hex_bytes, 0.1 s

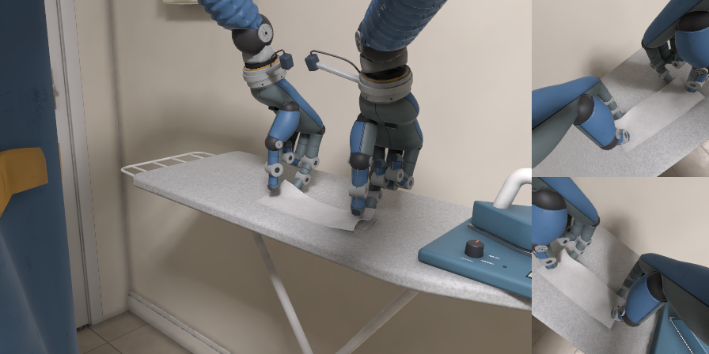R 193 323 928, -18 96 -20, 55 27 79, 19, tips 27 43 199, 28 106 201, 11 70 116, -18 65 100. L 48 325 1066, -18 96 -20, -75 -26 -60, 19, tips 26 -43 199, 28 -106 201, 11 -69 114, -18 -66 99. Camera 1246, 0 29 96, 100 -1 0

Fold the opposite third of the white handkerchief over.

7ED8347C87B77F6802C4580080080080A82D7F67F48128278008008007F17CC7CA84C7F37FDC3C7F97EF7FA7FC7EF7F6801813830800800800
